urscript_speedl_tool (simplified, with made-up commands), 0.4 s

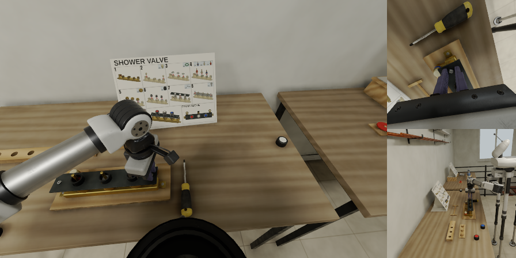R -129 458 247, -1 100 1, -15 0 -99, 17. Base. Head -6 47. Camera 557, 0 73 68, 100 0 0

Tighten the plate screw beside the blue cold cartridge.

speedl(in_tool([0.001, -0.001, -0.002, 0.00, 0.00, -1.16]), a=5)
rq_move(215)
set_base([0.000, 0.000, 0.000])
set_head([0.00, 0.00])
